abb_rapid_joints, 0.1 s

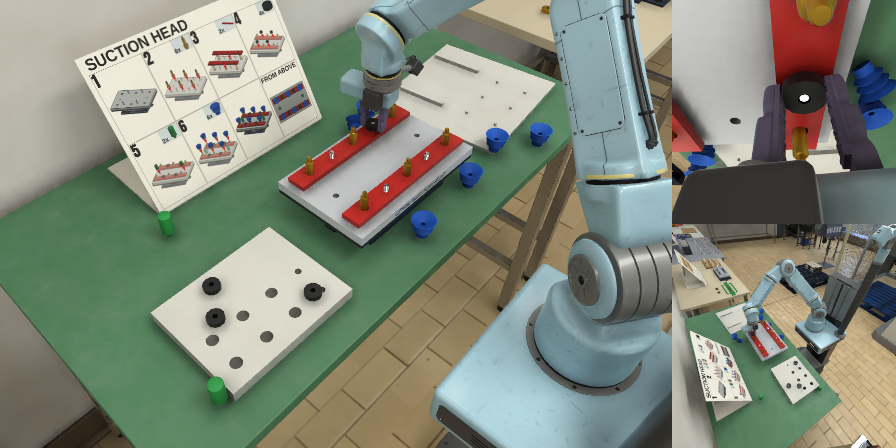R joints 37 38 34 102 -43 56 -104, 559 -118 107, 0 0 -100, 98 18 0, 27. Torso joints 530. Base. Camera 31 583 769, 46 -50 -73, -74 -67 0
MoveAbsJ [36.5,38.5,33.9,101.8,-42.8,56.2,-104.5], vmax, fine, tool0;
g_MoveTo 26.6;
Set_torso [529.8];
Set_base [0.0,0.0,0.0];

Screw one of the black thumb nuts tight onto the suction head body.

MoveAbsJ [31.8,37.0,27.6,101.9,-37.1,54.4,-80.7], vmax, fine, tool0;
g_MoveTo 0.0;
Set_base [0.0,-0.1,0.0];
